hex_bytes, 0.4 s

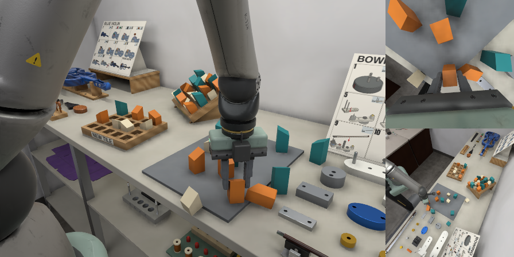R 81 350 488, 0 100 0, 100 0 7, 36. Base. Camera 406, -2 41 91, 100 4 0

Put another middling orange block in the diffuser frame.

80180180D81A7F37FFFFF800800800
